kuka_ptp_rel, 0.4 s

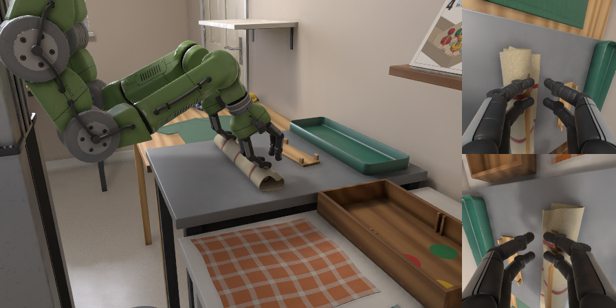R joints -15 -28 39 101 143 102 -20, 475 -119 58, 47 2 -88, -88 -4 -47, 14, tips 18 -15 147, 18 15 147, -18 15 147, -18 -15 147. L joints -19 -19 22 113 135 109 -16, 466 111 59, 47 2 -88, 88 4 48, 14, tips 18 15 147, 18 -15 147, -18 -15 147, -18 15 146. Torso joints 758. Base. Camera 106 -950 414, 29 89 -36, 95 -32 -2

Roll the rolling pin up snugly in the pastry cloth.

R: PTP_REL {A1 -0.11, A2 2.13, A3 -5.02, A4 -0.20, A5 3.80, A6 -13.88, A7 6.64}
R: GRIP(13.5)
L: PTP_REL {A1 0.11, A2 1.48, A3 -4.17, A4 -0.89, A5 3.95, A6 -14.64, A7 7.52}
L: GRIP(14.2)
